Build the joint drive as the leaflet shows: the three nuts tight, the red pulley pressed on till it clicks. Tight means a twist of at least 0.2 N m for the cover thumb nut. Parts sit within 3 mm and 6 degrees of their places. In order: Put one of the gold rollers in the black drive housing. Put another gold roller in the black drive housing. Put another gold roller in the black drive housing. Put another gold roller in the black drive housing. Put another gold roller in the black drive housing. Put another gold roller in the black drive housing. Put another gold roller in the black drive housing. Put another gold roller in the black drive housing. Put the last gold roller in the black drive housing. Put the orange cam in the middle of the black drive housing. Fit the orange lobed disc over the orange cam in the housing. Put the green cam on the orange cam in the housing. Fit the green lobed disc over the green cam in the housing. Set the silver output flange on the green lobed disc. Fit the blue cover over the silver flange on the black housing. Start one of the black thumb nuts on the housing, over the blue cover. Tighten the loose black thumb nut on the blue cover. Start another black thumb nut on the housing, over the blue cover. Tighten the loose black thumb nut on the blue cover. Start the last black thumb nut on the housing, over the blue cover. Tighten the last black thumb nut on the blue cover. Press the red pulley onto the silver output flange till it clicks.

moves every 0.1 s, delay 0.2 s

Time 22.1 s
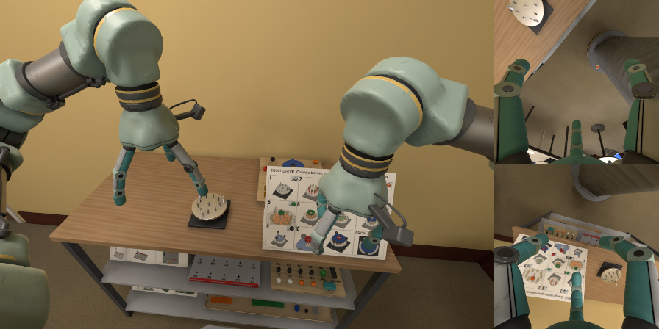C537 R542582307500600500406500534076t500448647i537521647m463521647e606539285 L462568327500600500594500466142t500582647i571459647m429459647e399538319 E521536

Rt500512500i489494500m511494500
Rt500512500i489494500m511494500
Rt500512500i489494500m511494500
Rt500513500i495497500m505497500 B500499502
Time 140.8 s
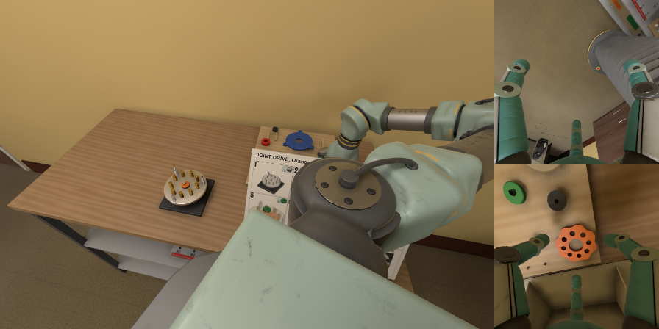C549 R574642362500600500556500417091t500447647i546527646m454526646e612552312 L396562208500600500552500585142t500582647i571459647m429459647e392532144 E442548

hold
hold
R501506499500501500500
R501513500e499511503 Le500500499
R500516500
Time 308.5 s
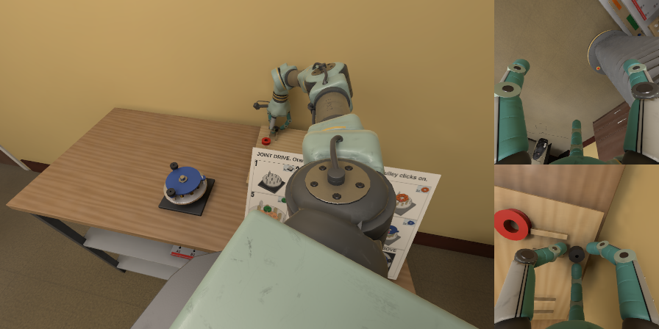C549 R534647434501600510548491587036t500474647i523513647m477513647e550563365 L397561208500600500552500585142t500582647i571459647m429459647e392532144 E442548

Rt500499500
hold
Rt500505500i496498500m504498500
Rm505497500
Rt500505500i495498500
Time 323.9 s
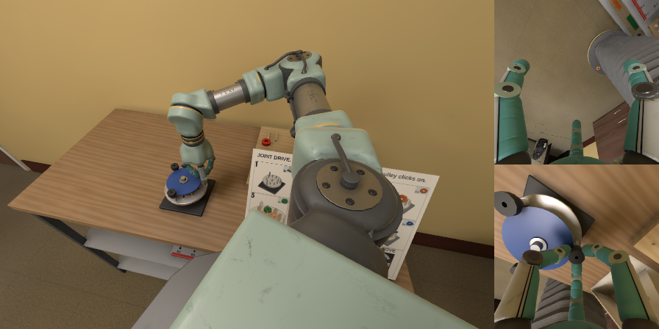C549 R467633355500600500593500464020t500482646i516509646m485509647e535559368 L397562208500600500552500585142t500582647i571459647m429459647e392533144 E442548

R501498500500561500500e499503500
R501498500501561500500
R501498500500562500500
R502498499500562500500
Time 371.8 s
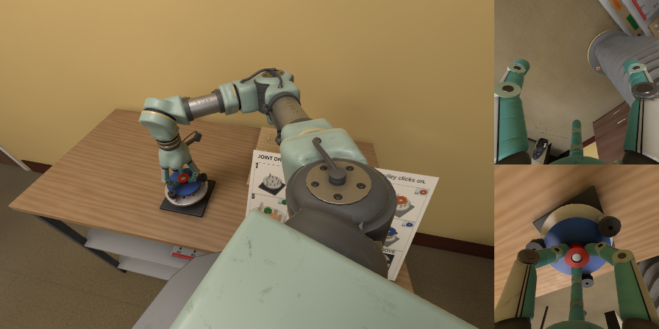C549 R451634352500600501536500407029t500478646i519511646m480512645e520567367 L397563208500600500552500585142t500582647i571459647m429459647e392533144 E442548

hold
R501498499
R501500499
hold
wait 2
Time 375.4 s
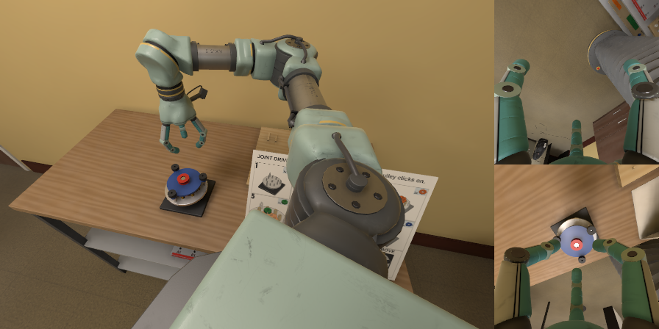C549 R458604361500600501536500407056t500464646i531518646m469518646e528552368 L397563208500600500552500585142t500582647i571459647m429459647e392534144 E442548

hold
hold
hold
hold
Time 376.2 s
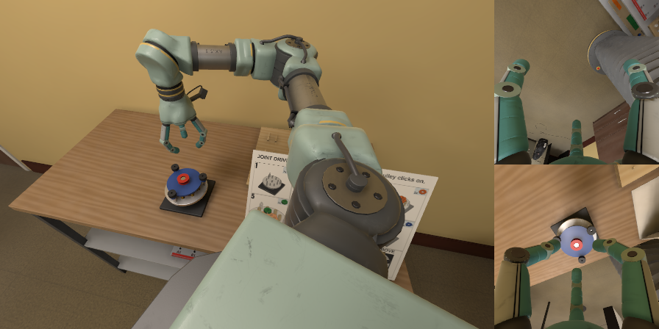C549 R458604361500600501536500407056t500464646i531518646m469518646e528552368 L397563208500600500552500585142t500582647i571459647m429459647e392534144 E442548

done
